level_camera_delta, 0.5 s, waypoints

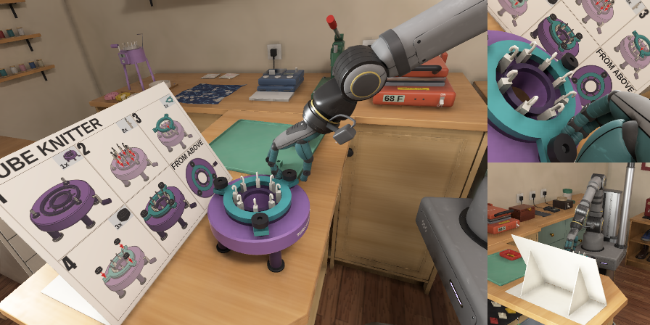R 58 308 446, 1 100 0, -93 1 37, 36, tips 13 15 105, 16 63 105, 4 64 106. Base. Camera 425, -6 52 85, 99 11 0

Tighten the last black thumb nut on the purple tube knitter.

R497498498500469502501t500501500i502500500m500499500 B500500500
